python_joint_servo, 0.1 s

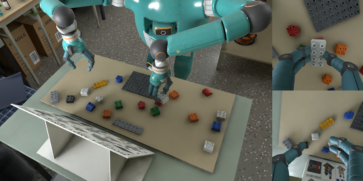R joints 110 74 -62 102 101 -100 -51, 508 -234 158, 0 0 -100, -27 96 0, 54, tips 0 -36 146, 12 35 146, -12 35 146. L joints 132 59 -101 107 107 -72 41, 487 114 74, 0 0 -100, -88 48 0, 20, tips 0 19 146, 12 -18 147, -12 -18 147. Torso joints 380. Base. Camera 1056 305 784, -59 -31 -75, -38 92 -8
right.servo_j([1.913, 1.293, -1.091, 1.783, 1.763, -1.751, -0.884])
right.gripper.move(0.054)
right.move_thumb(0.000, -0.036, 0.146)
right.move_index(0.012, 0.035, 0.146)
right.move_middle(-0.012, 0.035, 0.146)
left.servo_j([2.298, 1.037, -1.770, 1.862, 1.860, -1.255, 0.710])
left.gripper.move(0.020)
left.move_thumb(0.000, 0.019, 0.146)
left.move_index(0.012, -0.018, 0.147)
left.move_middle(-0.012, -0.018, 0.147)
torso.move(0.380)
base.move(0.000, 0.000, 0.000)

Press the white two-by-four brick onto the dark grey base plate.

right.servo_j([1.914, 1.294, -1.090, 1.784, 1.764, -1.752, -0.883])
left.servo_j([2.324, 0.999, -1.770, 1.924, 1.859, -1.230, 0.957])
left.gripper.move(0.005)
left.move_thumb(0.000, 0.004, 0.140)
left.move_index(0.012, -0.006, 0.143)
left.move_middle(-0.012, -0.007, 0.143)
